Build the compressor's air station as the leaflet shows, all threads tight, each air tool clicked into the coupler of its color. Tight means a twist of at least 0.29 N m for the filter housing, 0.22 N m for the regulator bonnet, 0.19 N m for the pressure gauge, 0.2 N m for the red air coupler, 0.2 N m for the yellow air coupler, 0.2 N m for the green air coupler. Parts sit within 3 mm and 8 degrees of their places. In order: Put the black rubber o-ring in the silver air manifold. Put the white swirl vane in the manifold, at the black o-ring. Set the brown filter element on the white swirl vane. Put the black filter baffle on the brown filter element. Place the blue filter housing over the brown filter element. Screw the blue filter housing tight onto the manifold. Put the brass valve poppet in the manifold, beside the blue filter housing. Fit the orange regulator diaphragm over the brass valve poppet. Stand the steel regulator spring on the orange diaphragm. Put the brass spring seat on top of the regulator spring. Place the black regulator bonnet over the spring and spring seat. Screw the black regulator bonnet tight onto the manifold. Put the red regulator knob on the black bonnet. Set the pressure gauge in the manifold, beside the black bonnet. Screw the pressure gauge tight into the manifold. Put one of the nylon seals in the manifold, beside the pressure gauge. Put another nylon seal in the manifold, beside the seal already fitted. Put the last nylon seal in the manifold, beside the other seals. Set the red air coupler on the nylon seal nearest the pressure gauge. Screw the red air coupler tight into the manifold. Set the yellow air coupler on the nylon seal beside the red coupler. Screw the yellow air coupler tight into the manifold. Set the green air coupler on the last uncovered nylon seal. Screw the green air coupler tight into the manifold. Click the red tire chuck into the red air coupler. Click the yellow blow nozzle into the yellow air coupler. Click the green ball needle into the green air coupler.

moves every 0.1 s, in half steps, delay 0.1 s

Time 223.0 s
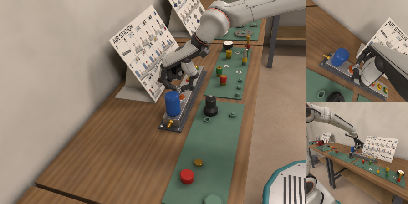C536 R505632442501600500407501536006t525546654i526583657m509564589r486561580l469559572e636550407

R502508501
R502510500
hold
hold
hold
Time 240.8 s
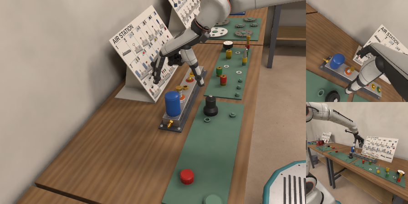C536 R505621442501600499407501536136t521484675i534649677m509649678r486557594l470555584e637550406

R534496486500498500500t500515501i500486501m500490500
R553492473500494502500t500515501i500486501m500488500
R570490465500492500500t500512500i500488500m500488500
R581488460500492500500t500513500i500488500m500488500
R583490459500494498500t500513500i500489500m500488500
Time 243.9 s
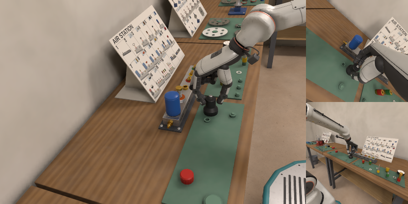C536 R532635429501600499404501528033t521539677i534593678m509593678r486557594l470555585e664549399

Rt500504500i500495500m500495500
Rt500504499i500498499m500498499r500500499l500500499
Rt501515496i499494498m500495497r500500496l500501497
Rt502525492i498489496m500490495l501501496
Rt503527491i498487496m499488495r500500496l501501496
Ri498486496m499487495r500500496l501501496
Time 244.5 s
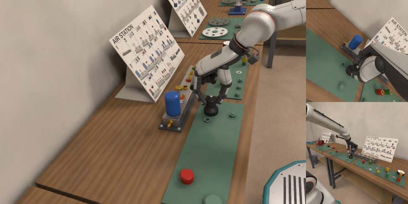C536 R532635429501600499404501528027t521542676i534590678m509591677r486557591l469556582e664549399

Rt502525492r500500496
Rr500501496l501501497
Rr500501496l500501497
hold
Rr500501496l500501497
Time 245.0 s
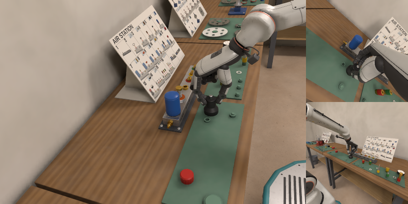C536 R532635429501600499404501528026t521543676i534590678m508590677r486558585l470558577e664549399

hold
Rr500501497l500501497
R500494502
R500484502r499502498
R502474501
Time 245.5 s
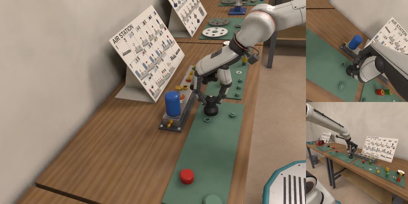C536 R532634429501600499404501528026t521543676i534590678m508590677r486559580l469559573e664549399

R502468501
R500474500
R500486500
hold
hold
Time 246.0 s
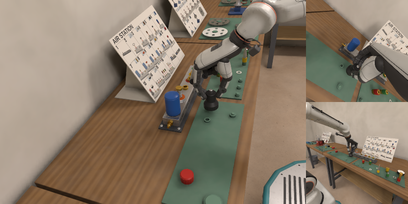C536 R532629429501600499404501528026t521543676i534590678m508590677r486560579l469559572e665549398

hold
R500486500
R500468500
R497448503500496500500
R491436504500492500500
R482440509500482500500
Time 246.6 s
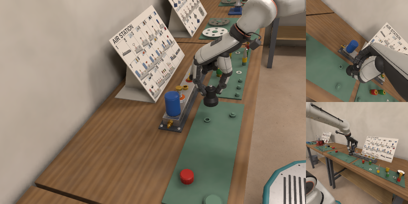C536 R531623429501600499404501527026t521543676i534590678m508590677r486560579l469559572e665549398

R475456514500472500500
R467472518500466500500
R465482519500466500500
R463486519498466500500
R463486517498466500500
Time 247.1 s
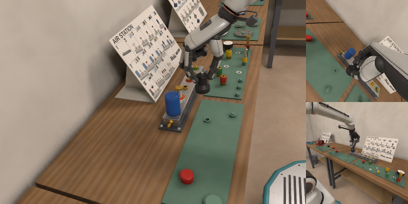C536 R524612432501600501400501502026t521543676i534590678m508590677r486560579l469559572e655548401

R465486519498466500500
R463484519499466502500
R463486519500466502500
R465486517500466500500
R467486516498468500500
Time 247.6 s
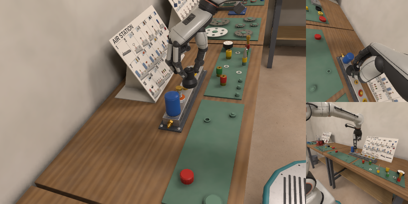C536 R514608437501600501405501469026t521543676i534590678m508590677r486560579l469559572e638550409

R471488515498470500500
R476498512500476500500
R482510509500482500500
R491522506498490500500
R499526504
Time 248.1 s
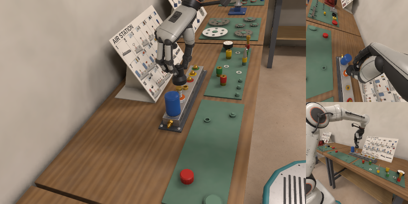C536 R506607440501600501416501446026t521543676i534590678m508590677r486560579l469559572e623555417

R502516500i497485495r500501500
R502504500
hold
hold
R502508500
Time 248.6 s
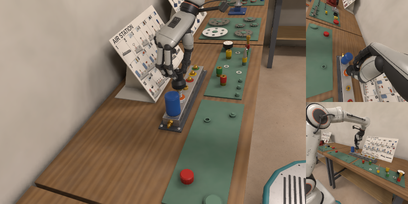C536 R506611441501600500417501445026t521543676i533590678m508590677r486561580l469559572e622555417

R504518499
R504528499
R502534500
R502536500
R502534500
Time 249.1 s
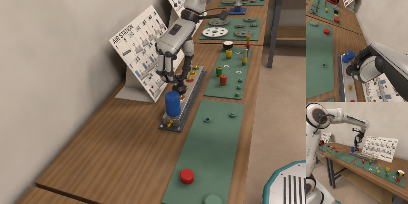C536 R506618441501600500417501445026t521543676i533590678m508590677r486561580l469559572e623555417

R502524500
R502518500
R502512500
R502510500
hold
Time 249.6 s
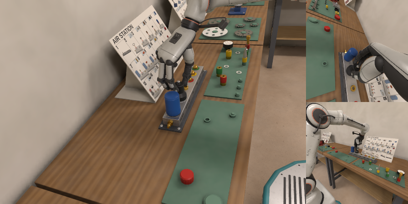C536 R506624441501600500417501445026t521542676i533590678m508590677r486561580l469559572e623555417

hold
R503502497502528500500t503523493i498487496m500489496
R503502497502558500500t503522494i498488497m500490497
R503500497500566500500t503520495
R501500498500562500500i499489497m500491497
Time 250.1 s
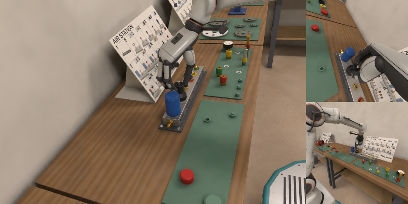C536 R506624441501600500405501470026t520542676i533589678m508590678r486561580l469559572e628553414

R503502497502558501500t504519495i499490497
R503502497502556501500t504518495i499491497m500492497
R503502497502554500500t504517496
R501502498502554500500t504516496
R501502498502554500500m500492497
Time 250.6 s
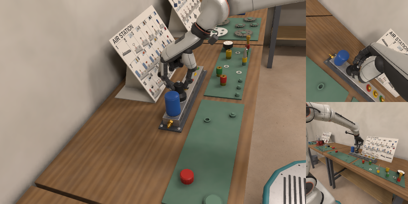C536 R505624441501600499402501522027t520542676i534589678m509591678r486561580l469559572e637550407

R503502497502554500500t505516496
R503502497501556498500
R501502498501558498500
R501502498502564500500
R501502498501578498500
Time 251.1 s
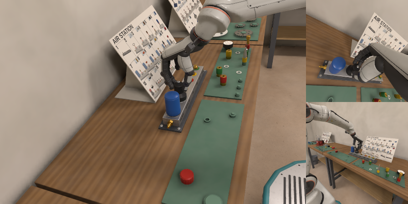C536 R505624441500600499427501569027t521542676i534590678m509591678r486561580l469559572e636550405

R500502498500588498500
R500502500501592498500
R500502500501584496500t502511497i498493498m500494498
R500502498501552496500t500503499i499498499m500498499
R500502500500520498500t500499500i500501500m500501500
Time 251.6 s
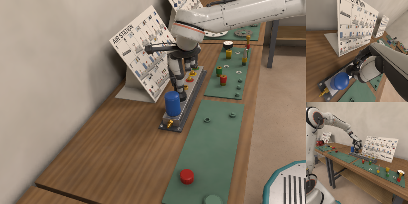C536 R505625442499600499495501600027t521542676i534590678m509591678r486561580l469559572e618555404

R502502500500506498500t501499500i501502500m500501500
R502502500500496498500t501498500i500502500m500502500
R502502500500462498500t501498500i500502500m500502500
R504498501500426500500t500497500i500503500m500503500
R507494502499410502500m500503500
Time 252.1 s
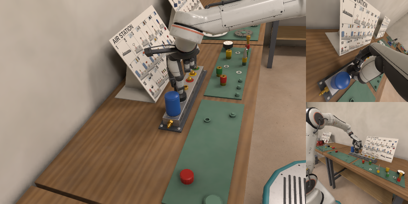C536 R505626441501600499480502598034t521539676i534593678m509594678r486561580l469559572e617555404

R504494501499408502500i500502500m500502500r500499501l500499501
R502494501499420504500r500500505l501498505
R503492503499432504500r500498505l500498504
R505494503499440504500r500498509l501498507
R505496503499444504500r500498507l500499505
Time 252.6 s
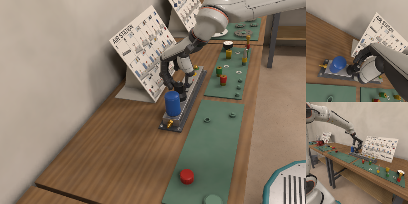C536 R505625441503600500419503558038t521537676i534596678m509597678r486559585l469557576e635550405

R503496503499446504500r500499507l500500504
R501494504499448502500r500500503l501500502
R503494503499448502500r500500503l501500502
R502496501497448503500l501500502
R502498501497448503500l500500502
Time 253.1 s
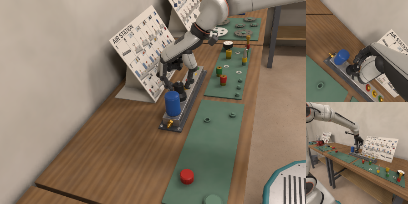C536 R505624441502600501401502511038t521537676i534596678m509597678r486558593l469556583e636550407

R500498502496448501500l501499501
R500496502498442500500l501499501
R503498503498436500500
R502498501498438500500t500502500i499498500m500497500
R502498501496460501500t500504500i499496500m500495500
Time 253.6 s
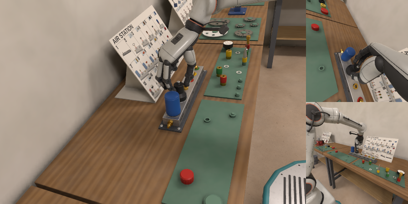C536 R506624441501600502409501458038t521537676i534596678m509597678r486558594l470555584e628553414

R502498501498482499500i500496500m500495500
R502496501498494499500t500503500i500496500m500495500
R502498500498502499500t500499500i500501500m500499500
R502498500498526500500t501508498i499496499m500496498r500500498l500500499
R502498500500554500500t502519495i499491497m499492496r500500496l500500496
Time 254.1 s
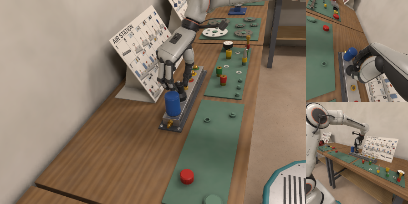C536 R506624441501600500414501449031t521540676i534592678m509592678r486558594l470555584e623555417

R504496499502566500500t503526492i498487496m499488495r500500496l501500496
R504496499502562501500r500500496l501501496
R502496500502556501500t503525493i498487497m500487496r500500496l501501496
R502496500502554501500r500500496
R502496500502554501500t504524493r500501496l500501497
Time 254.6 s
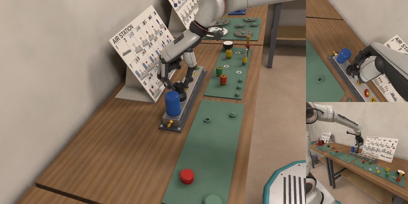C536 R505625441502600499400502502026t521543676i534591678m509591678r486557587l470557578e634551409

R502498500502554500500t503522493i498489496m499489495r500501496l500501497
R501498498502554500500t503520494i498490497m499490496r499501496l500501497
R501498498502554500500t503518495i498491497r499501496l500501497
R502498500502558500500m500491497l500501498
R502498500502560500500t503517495r500502498l500501498
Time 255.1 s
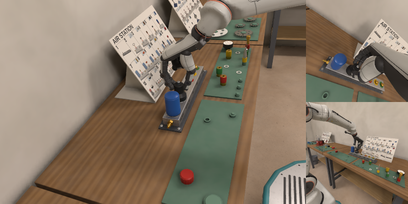C536 R505625441501600498414502551027t521543676i533591678m509591678r486559581l469558573e637550406

R502498500502564500500l500501499
R502498500501578498500
R500498500501588496500r499502499
R500498500501590496500
R500498500501580498500t501511497i499494498m500494498r500500499
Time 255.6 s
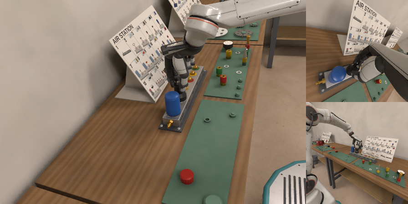C536 R505625442499600498469502595027t521542676i533591678m509591678r486561580l469559572e627552404

R502498500501548498500t500503500i500499500m500499500r500499500
R502498500501516496500t501500500i500501500m500501500
R502498500499506496500t501499500i500502500m500502500
R502498501500492498500t501499500i500502500m500502500
R502498501500458500500t500498500i500502500m500502500
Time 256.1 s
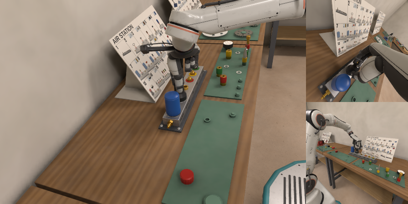C536 R505624442500600498499502600031t521541676i534593678m509593678r486560580l469559572e615557404

R504498501500426500500t500497500i500503500m500502500
R504498501500410502500i500501500
R504498499499408502500i500501500m500502500r500498505l501498505
R504496501499420504500
R502494501499434506500r501496506l501497508
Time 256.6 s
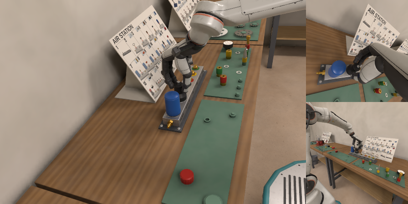C536 R505625441503600499434503575037t521538676i534595678m509596678r486559583l469558575e631551405

R502496501499440504500t500499500r500499508l500499505
R504496501499444502500l500500504
R503496503497448503500r500501505l501500502
R503496503497450505500r500500503l501500502
R503496503499448504500l501500502
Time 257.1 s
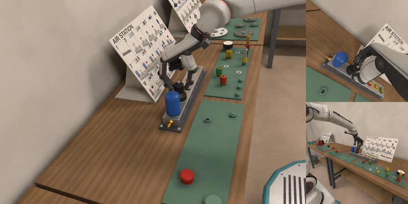C536 R505625441502600500405502530038t521537676i534596678m509597678r486557592l469556582e637550406

R502498501499448502500l500500502
R500498502496448501500l500499502
R500498502496446501500
R500498502498442500500
R502498501498438500500
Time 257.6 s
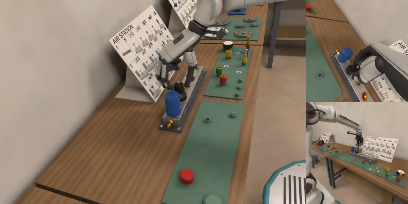C536 R506624441501600501402501479038t521537676i534596678m509597678r486557594l469555585e632551411

R502498501496442501500t500503500i500497500m500496499
R500498502496462501500t500504500i500496500m500494499
R500498500498484499500t500504500i500495500m500495500
R502498500500494498500t500504500i500495500m500496500
R504500499500502498500t500505499i500498499m500498499l501500499
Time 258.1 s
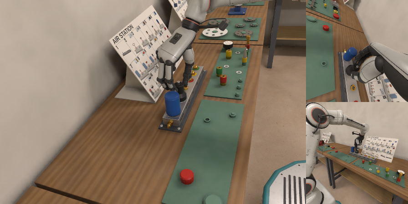C536 R506624441501600501416501446031t521540677i534592678m509592678r486557594l469555585e623555417

R504500499498530500500t501514496i499494498m500494497r500501497l501501497
R504500499498556500500t502523493i498489497m499490496r500500496l501501496
R503498497500566500500t503524493i498489497m499489496r500500496l501501496
R501498498502562501500t504525492i498487496m499487495r500500496l501501496
R502496500502558501500t504524493r500500496
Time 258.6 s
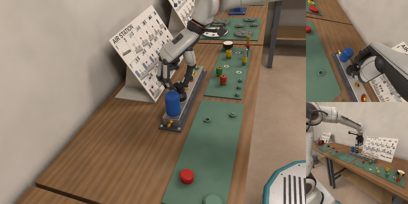C536 R506625441502600499402502482027t520543676i534590678m508591677r486557589l470557580e630552412

R502496500502554501500i498488497r500501496l500501497
R502498500502554501500t504523493m500488496r500501496l500501497
R502498500502554500500
R502498500502552500500t504522494i498489497m500489496r499501496l500501497
R501498498502552500500t504520494i498490497l500501497
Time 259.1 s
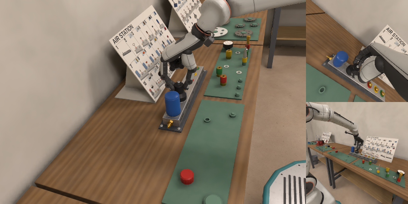C536 R505625441501600498405502533027t520543676i534590678m509591677r486558584l470558576e637550407

R501498498502556500500m500490496r499501497
R502498500502560500500t503519495r500502498
R502498500501566498500t503518495i498491497m500491497l500500499
R501498498501578498500r500502499
R501498498501588498500
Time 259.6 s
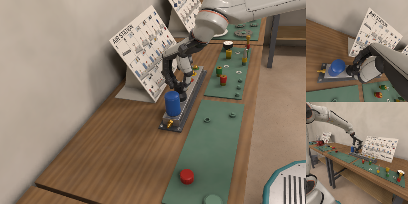C536 R505625441500600498439502579027t521542676i534591678m509591677r486560580l469559573e634550405

R500498500501590498500
R500498500501580496500t501512497i499493498m499494498
R500498500501548496500t500503500i500499500m500499500
R502498500501518498500t500499500i500501500m500501500
R504498499500506498500t501499500i500502500m501502500
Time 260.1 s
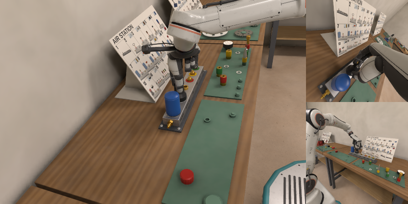C536 R505625442499600499498501600029t520541677i534591678m509591678r486561579l469559572e616556404

Rt501499500i500502500m500502500
R502500501500502498500t500498500i500502500m500502500
Rt500497500i500503500m500502500
hold
Ri500501500r500498506l501498505
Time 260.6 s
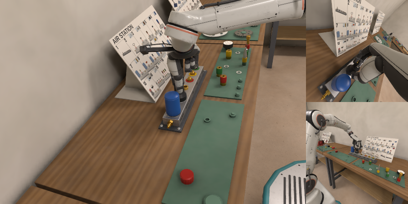C536 R505625442500600499500501600036t521538676i534596678m509595678r486561579l469559572e614557404

R502498501500488500500m500501500r500498505l500498504
R502498501500454500500t500499500r500498509l501497508
R504496501499424502500l501499505
R506494501499410502500r500499506l501500504
R504496499499410504500r500499504l501500502
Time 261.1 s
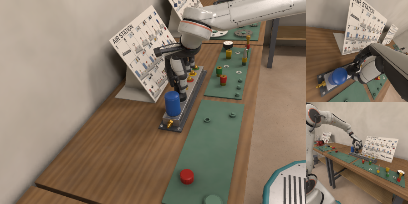C536 R505625441502600499461502592038t521537676i534596678m509596678r486558589l469556581e623553404

R502496501499424504500r500500503l500500502
R503494503499434504500r500500502l500500502
R502496501499440504500l500500502
R504496501499446504500
R503496503499448504500l501499501
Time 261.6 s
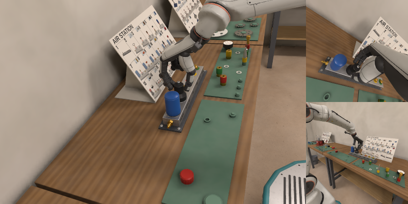C536 R505625441503600500412502548038t521537676i534596678m509596678r486557593l469556584e636550405

R503496503497448503500
R502496501497448503500
R500496502499448502500
R500498502499448502500
R502498501496446501500
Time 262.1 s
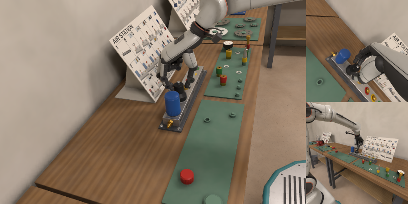C536 R505625441502600501400502500038t521537676i534596678m509596678r486557593l470555585e635550408

R502498501496442501500
R500498502498436500500
R500498502498440500500t500503500i500497500m500496500
R500498500496462499500t500504500i500495500m500494500
R502498500498484499500t500504500i500495500
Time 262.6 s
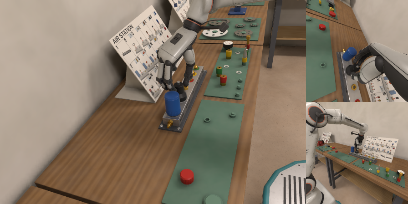C536 R506624441500600502414501449035t521538676i534594678m509594678r486557594l470555585e625554415

R502498500498494499500t500504500i500495500m500495500
R504498499498504500500t501505499i499498499m499497498l500500499
R502498501498530500500t501513497i499495498m499493497r500500496l500501497
R504498499500556500500t502522493i498491497m499490495l501500496
R504498499502566500500t502522493i498490497m500489495r500500496l501501496
